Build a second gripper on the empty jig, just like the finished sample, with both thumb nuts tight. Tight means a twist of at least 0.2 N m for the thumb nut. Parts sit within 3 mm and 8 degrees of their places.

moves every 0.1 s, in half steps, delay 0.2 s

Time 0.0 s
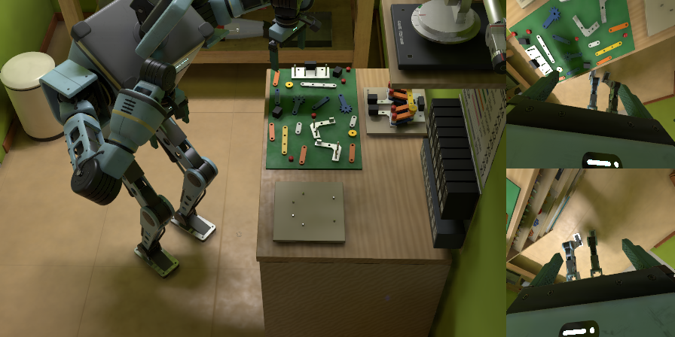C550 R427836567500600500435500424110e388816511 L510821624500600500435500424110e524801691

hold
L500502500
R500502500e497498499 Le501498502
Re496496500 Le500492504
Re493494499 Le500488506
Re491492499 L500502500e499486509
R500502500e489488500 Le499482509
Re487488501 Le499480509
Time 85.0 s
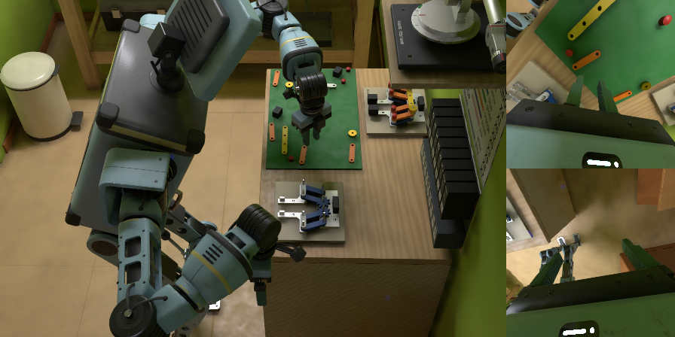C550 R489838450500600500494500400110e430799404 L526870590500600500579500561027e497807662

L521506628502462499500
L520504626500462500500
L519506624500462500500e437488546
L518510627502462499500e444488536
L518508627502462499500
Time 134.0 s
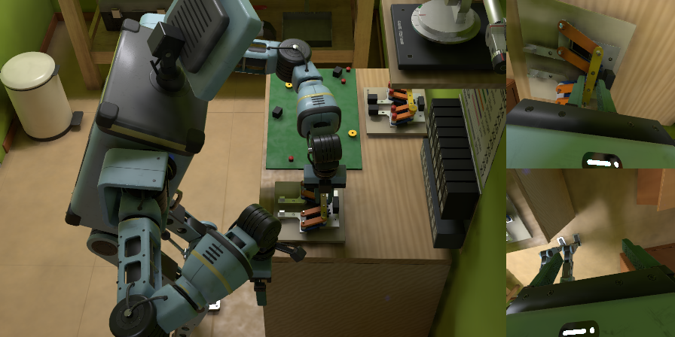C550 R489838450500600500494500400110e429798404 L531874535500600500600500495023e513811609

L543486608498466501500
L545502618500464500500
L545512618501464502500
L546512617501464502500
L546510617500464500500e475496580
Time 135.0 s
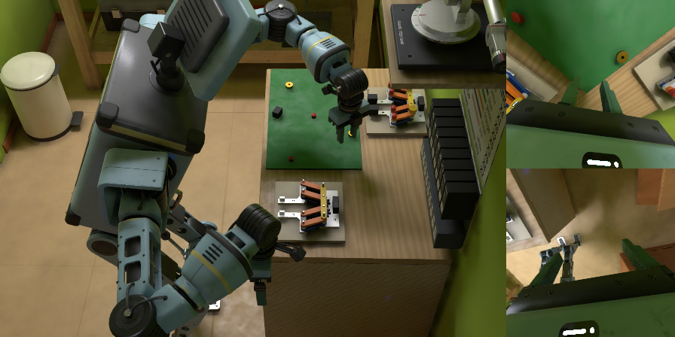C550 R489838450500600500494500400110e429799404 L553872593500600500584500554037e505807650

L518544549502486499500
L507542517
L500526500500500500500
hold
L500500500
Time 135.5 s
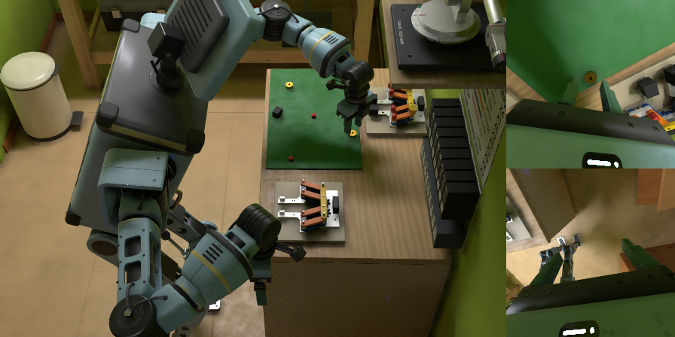C550 R489838450500600500494500400110e429799404 L559880608500600500575500567037e501811656

hold
L500502500
L500514500
L500526500
L501530502
L501526502
L500516500
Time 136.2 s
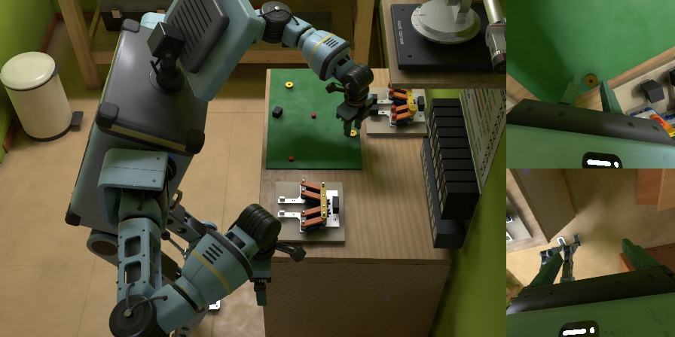C550 R489838450500600500494500400110e430799404 L559884608500600500575500567037e501813656

hold
hold
L500500500500500500463
hold
hold
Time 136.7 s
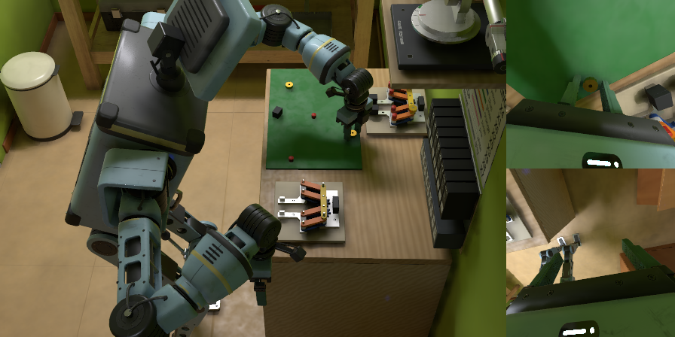C550 R489838450500600500494500400110e430799404 L559888608500600500575500567037e501815655

hold
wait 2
L497476493500492500500
L493454477500482500500
L483450442500458500500e514474486
L470462411500434500500
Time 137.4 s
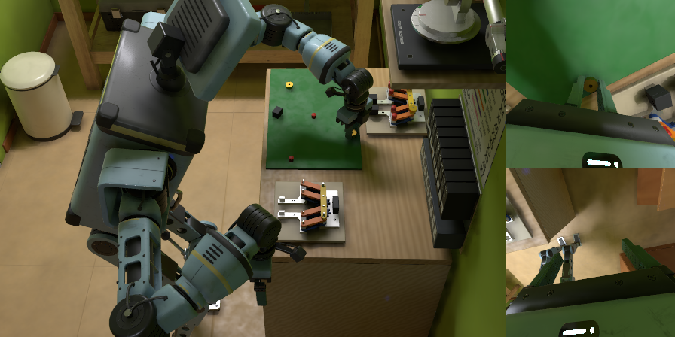C550 R489838450500600500494500400110e430799404 L559888608499600500574500567024e501814655

L465468395500422500500
L464470392500418500500
L464472392500416500500
L464472392500416500500
L463472390500414500500
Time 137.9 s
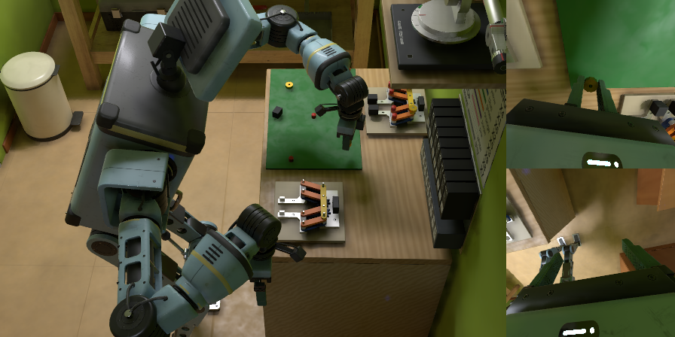C550 R489838450500600500494500400110e430799404 L552876587500600500530500595024e506811646

L462472388498412501500
L461472386498412501500e519488414
L460472387501412502500
L460470387500412500500
L460472389500412500500
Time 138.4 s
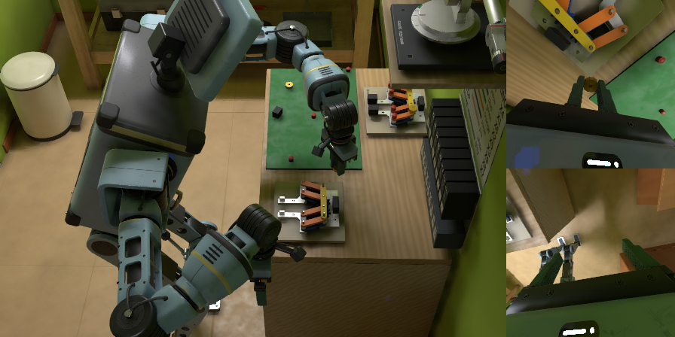C550 R489838450500600500494500400110e430799404 L541868554500600500445500584024e512809626

L464482398500420500500
L470496411500430500500
L480514441497452499500
L492528475497478499500
L500534496
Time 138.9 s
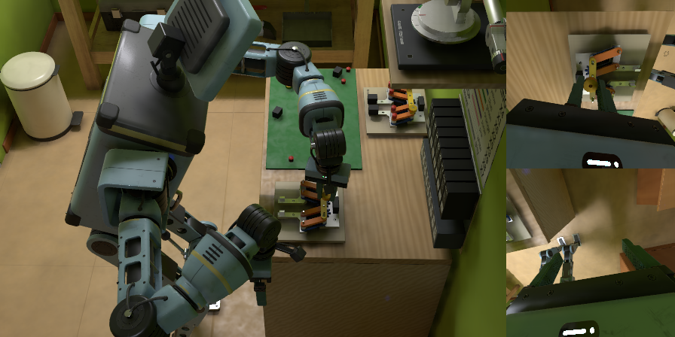C550 R489838450500600500494500400110e430799404 L531863526500600501403500523024e513808600

L503532501
L500520500
L500508500
hold
hold
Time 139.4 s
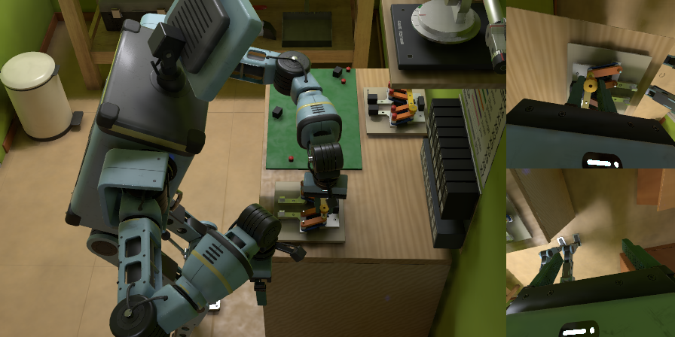C550 R489838450500600500494500400110e430799404 L530870522500600499401500513024e512812597

L501506502
L501510502
L500514500
L500512500
L500508500
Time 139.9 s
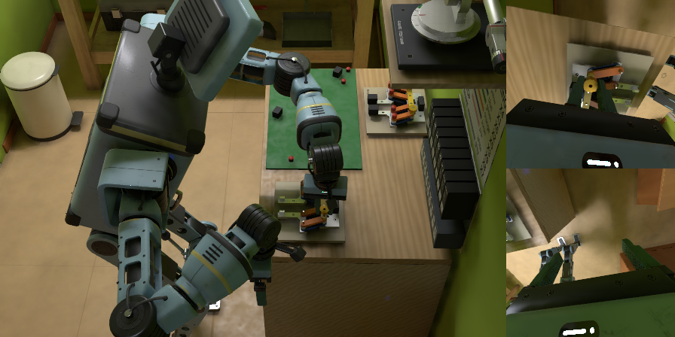C550 R489838450500600500494500400110e430799404 L530871522500600499401500513024e512812597

hold
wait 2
L500506500
L500512500
hold
L500502500
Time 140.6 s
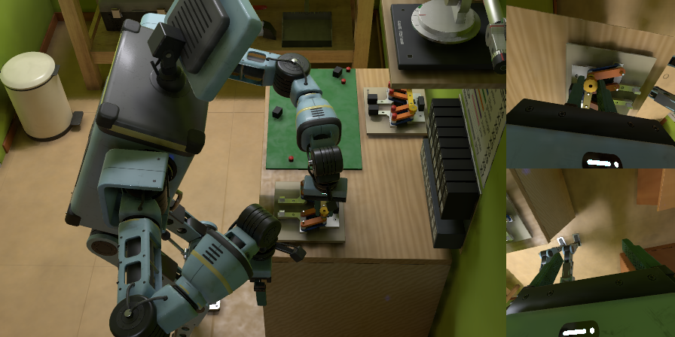C550 R489838450500600500494500400110e430799404 L530873522500600499401500513024e511814597

hold
hold
L500502500500548500500
L500502500502598499500
L500504500502616499500
L500504500500618500500
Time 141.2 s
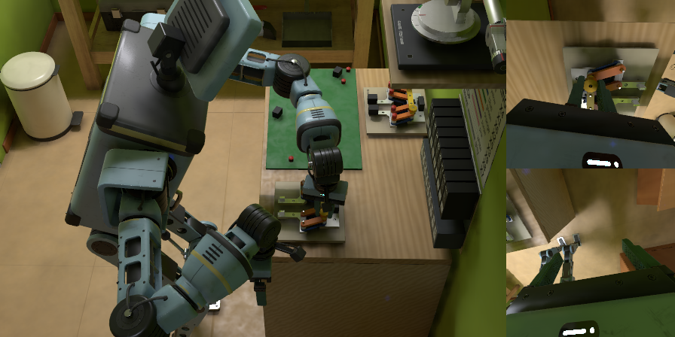C550 R489838450500600500494500400110e430799404 L530874522500600499407500537024e511814597

L500504500500618500500
L502504499500618500500
L502504499500618500500
L502504499500620500500
L502504499500620500500
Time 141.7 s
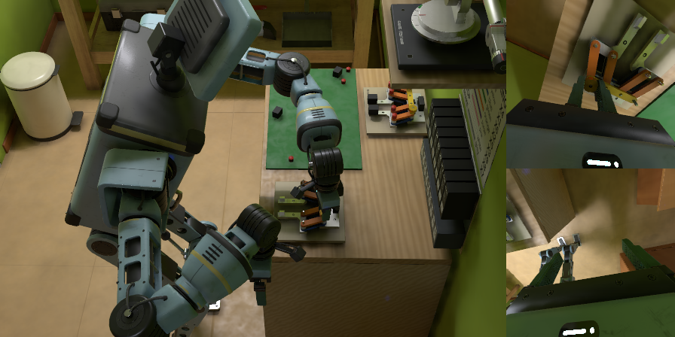C550 R489838450500600500494500400110e430799404 L530874522500600500491500600024e511812597

L501504497500618500500
L501504497500618500500
L500504500500618500500
L500504500500618500500
L500504500500618500500
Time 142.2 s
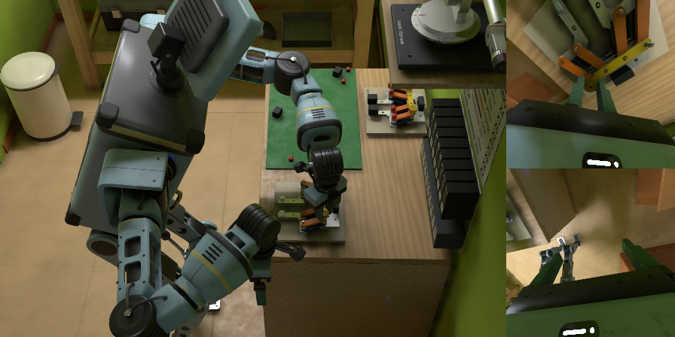C550 R489838451500600500494500400110e430799404 L530874522500600500586500552024e512811596

L500504500500620500500
L500504500500620500500
L500504500500618500500
L500504500500618500500
L500504500500618500500
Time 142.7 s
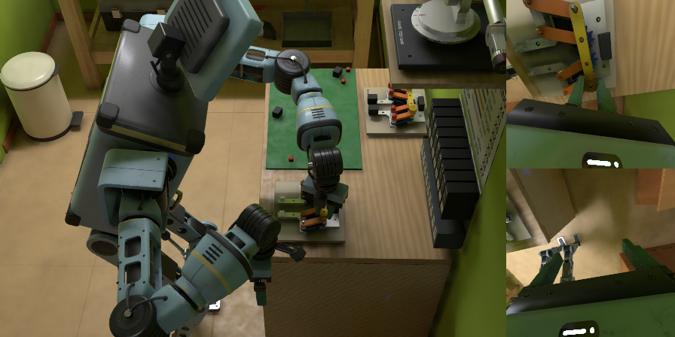C550 R489838450500600500494500400110e430799404 L530874522500600500584500446024e512809596

L500504500500618500500
L500504500500620500500
L500502500500620500500
L500502500500618500500
L500502500500618500500
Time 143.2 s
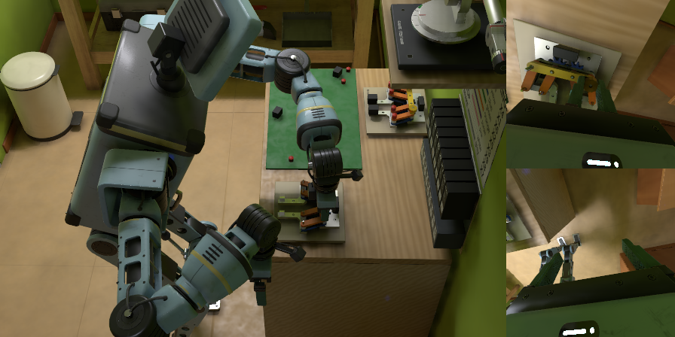C550 R489838450500600500494500400110e430799404 L530874522500600500488500401024e512809596

L500502500500618500500
L500502500500610500514
L500502500500570500509
hold
hold
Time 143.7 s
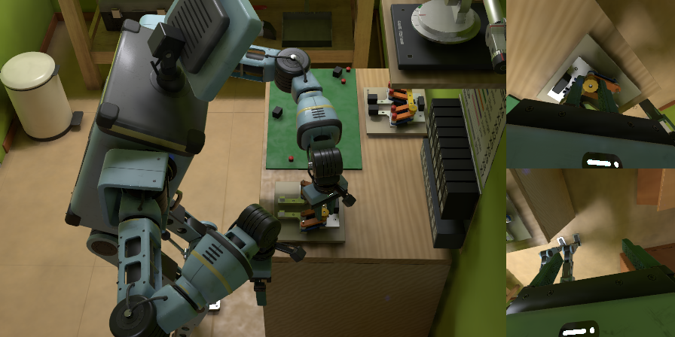C550 R489838450500600500494500400110e430799404 L530875522500600500408500460035e512808596

L500500500500500500500
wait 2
L500500500500452500500
L500498500500406500500
L500498500500390500500
L500498500500390500500e499494498
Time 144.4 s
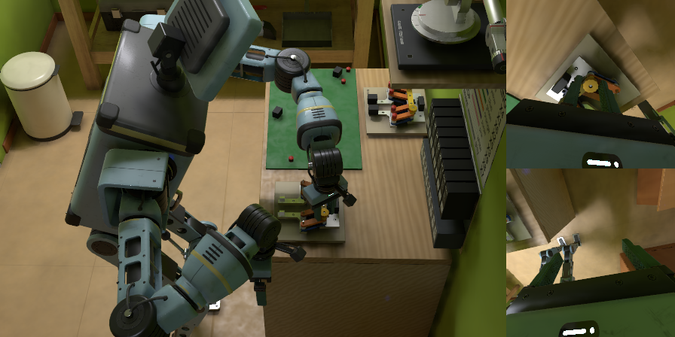C550 R489838450500600500494500400110e430799404 L530875522500600500418500443033e512808596

L500498500500390500500
L500498500500390500500
L498502501500388500500
L500500500500388500500
L500500500500390500500
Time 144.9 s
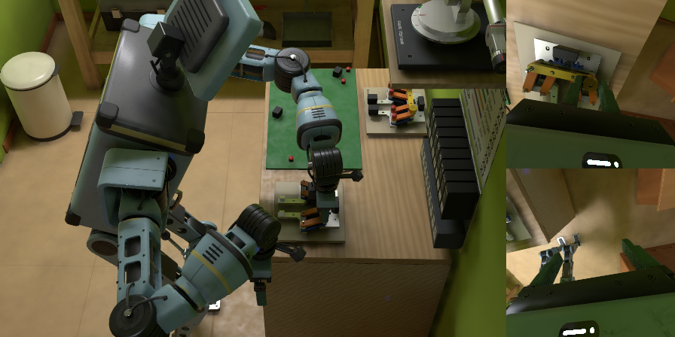C550 R489838450500600500494500400110e429799404 L530874522500600500507500400033e512808596

L500500500500390500500
L500500500500388500500
L500500500500388500500
L500500500500390500500
L500500500500390500500
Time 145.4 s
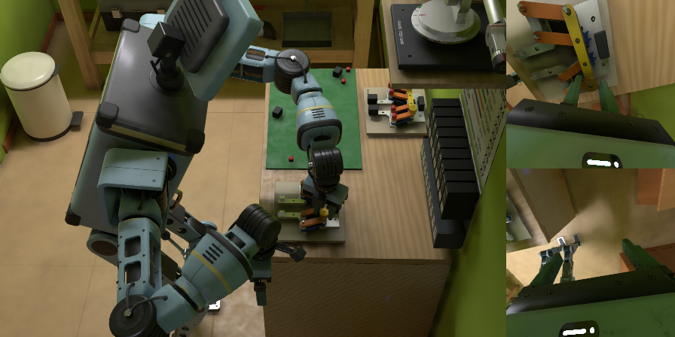C550 R489838450500600500494500400110e429799404 L530874522500600501590500457033e512809596

L500500500499390498500
L500500500499388498500
L500500500500388500500
L500500500500390500500
L500500500500390500500
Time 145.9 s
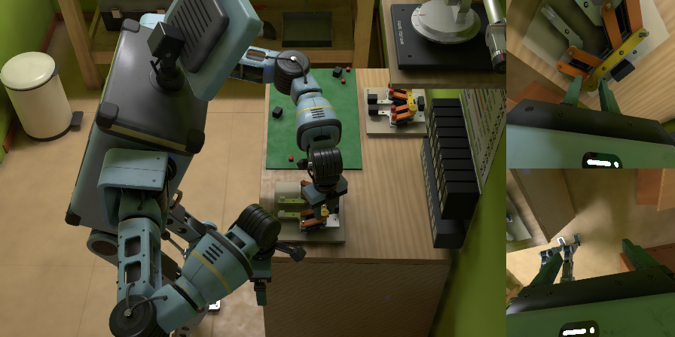C550 R489838450500600500494500400110e429799404 L530874522500600500588500547033e512810597

L500500500500388500500e501498502
L501500502500388500500
L500500500500390500500
L500500500500390500500
L500500500500390500500
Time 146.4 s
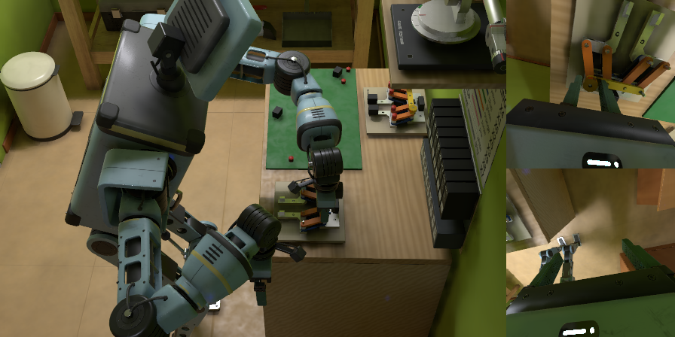C550 R489838450500600500494500400110e430799404 L530874522500600500493500600033e512811597

L500500500500388500500
L500500500500388500500
L500500500500390500500
L500500500500398500468
L500502500500436500500
